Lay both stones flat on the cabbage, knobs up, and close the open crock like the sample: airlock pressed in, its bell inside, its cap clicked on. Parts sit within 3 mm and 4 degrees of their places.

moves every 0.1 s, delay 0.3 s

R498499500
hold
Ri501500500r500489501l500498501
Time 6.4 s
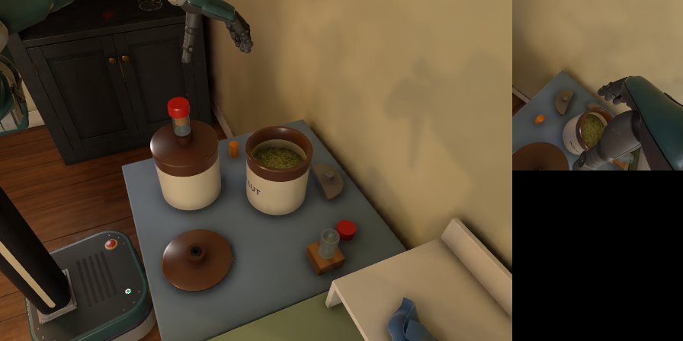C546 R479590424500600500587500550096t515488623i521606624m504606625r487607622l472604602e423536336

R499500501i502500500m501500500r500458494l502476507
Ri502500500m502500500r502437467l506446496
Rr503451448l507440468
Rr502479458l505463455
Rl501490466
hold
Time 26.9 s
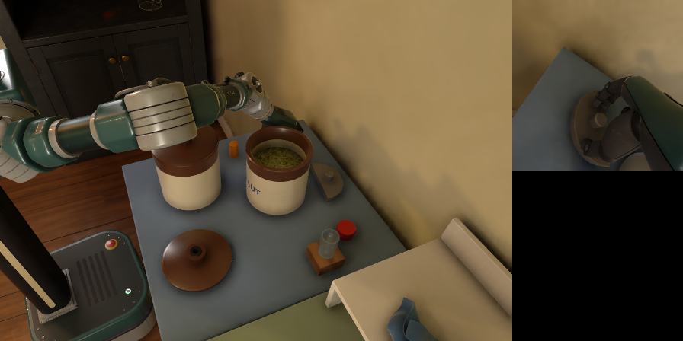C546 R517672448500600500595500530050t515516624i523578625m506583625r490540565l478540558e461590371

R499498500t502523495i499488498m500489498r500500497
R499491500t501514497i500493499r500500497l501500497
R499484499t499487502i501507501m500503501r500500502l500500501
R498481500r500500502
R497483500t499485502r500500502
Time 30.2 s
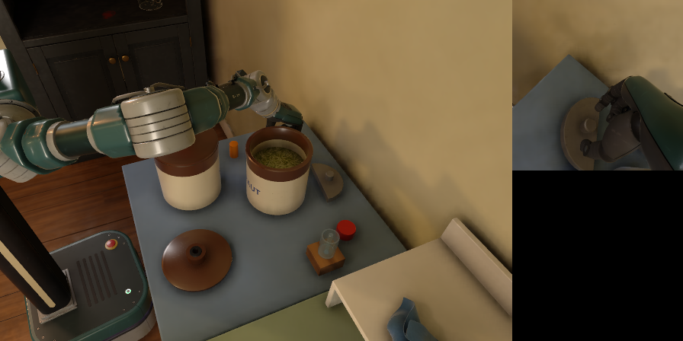C546 R519668448500600500589500546029t515515625i515575626m506543574r490540566l479539560e460591367

R498505501t500504500r500500501
R499503500m500500501r500500501
hold
hold
hold
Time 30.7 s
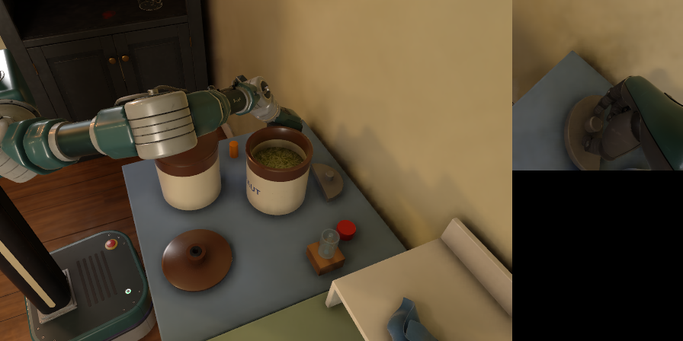C546 R519672448500600500589500546021t515521624i515571626m506544574r490540566l479539560e461592368

R498499499t500505501i500494500
R498500498t500510500i500489500
Rt500504499i500495499
Rt501518495i502482494m500500498r500500498l500500498
Rt503530488i505470486m500500497r500500497l500500497
Rt505538482i508463480m500500497r500500497
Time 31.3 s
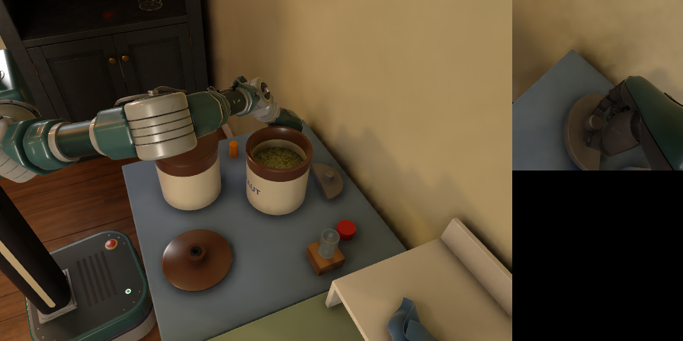C546 R519672447500600500589500546010t515528624i515564626m506543574r490540566l479539560e461592368

Rt505538481m500500497r500500497l500500497
Ri507464480m500500497r500500497
Rt504536482i507466481m500500497r500500497l501501498
Rt504533485i507468484m500500497r500500497l501501498
Rt503530487i506471486m500500497l500501498
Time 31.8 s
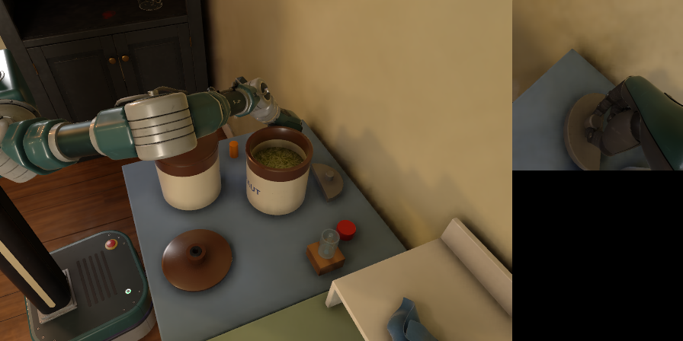C546 R519672447500600500589500546005t516532623i516560624m506544570r490540562l479539556e461592368

Rt503527489i505473488m500500497r500501497l500500498
Rt503525490i505475489m500500497l500500498
Rt502523492i504477491m500500497l500501498
R499498500t502521493i504479492m500501498r499501499
R499496500
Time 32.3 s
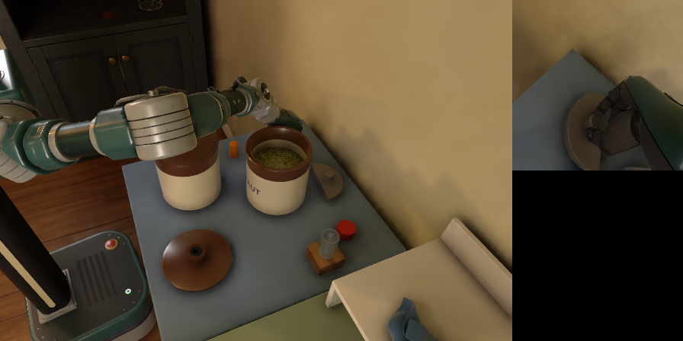C546 R519672447500600500589500546005t516532623i516561625m506544566r490541558l479540553e461592368

R498495501t502520493i504480492m500501499r500501499l500501500
R498493501t502519493i502481492r500501499
R498492500r500502499
R499492500t503519493i501480492
R499493500t503521492i503479491
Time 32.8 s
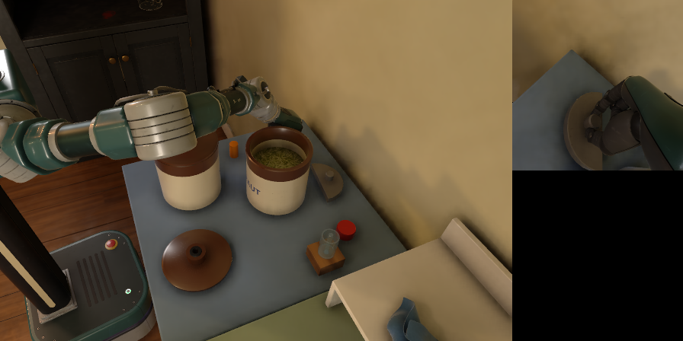C546 R519671447500600500589500546006t515532624i518561625m506545563r490542556l478542551e461592367

R499494501
Rt503522492i504478491
hold
Rt503523492
R499498500
